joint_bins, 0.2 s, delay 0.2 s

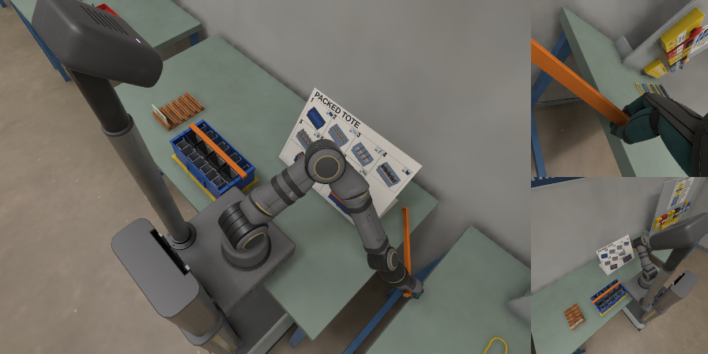R joints 10 50 -50 114 129 18 -96, 328 -408 23, -2 -11 -99, 42 -90 9, 0, tips 12 38 103, 17 44 105, 4 42 104. Torso joints 586. Base. Camera -130 -279 1031, 36 38 -85, 73 -68 0

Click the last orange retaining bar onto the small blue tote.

113 129 120 139 140 125 129 0 128 128 128 128 128 128 128 128 128 128 128 128 128
